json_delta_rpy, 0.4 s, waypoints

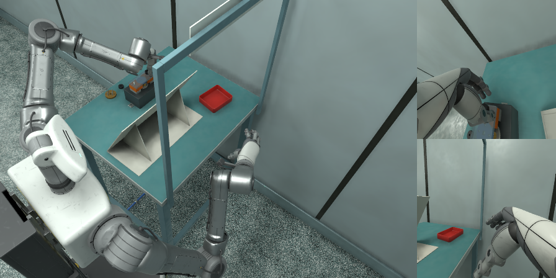R 645 -169 164, 34 63 -70, 89 2 45, 104, tips 9 -10 133, 25 112 135, 7 113 135, -11 113 131. L 687 407 135, -1 0 -100, -74 -67 0, 34, tips 14 -24 134, 25 -74 135, 7 -75 134, -11 -44 72. Base. Camera -18 -591 1220, 45 39 -80, 70 -71 5

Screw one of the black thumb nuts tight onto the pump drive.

{"right": {"position": {"x": -0.6, "y": 1.3, "z": 0.6}, "rotation": {"roll": -0.1, "pitch": 0.0, "yaw": 0.0}, "thumb": {"thumb_x": 0.0, "thumb_y": 0.1, "thumb_z": 0.0}, "index": {"index_x": 0.0, "index_y": -0.1, "index_z": 0.0}, "ring": {"ring_x": 0.0, "ring_y": -0.1, "ring_z": 0.0}}, "left": {"position": {"x": -14.8, "y": 13.2, "z": -0.7}, "rotation": {"roll": -0.1, "pitch": -0.2, "yaw": -0.2}, "grip": 0.35, "thumb": {"thumb_x": 0.1, "thumb_y": 0.1, "thumb_z": 0.0}, "index": {"index_x": -0.3, "index_y": -2.1, "index_z": 0.4}, "middle": {"middle_x": -0.2, "middle_y": -1.1, "middle_z": 1.0}, "ring": {"ring_x": 0.0, "ring_y": 0.2, "ring_z": -0.7}}, "base": {"forward": -0.1, "left": 0.2, "turn_left": 0.0}}
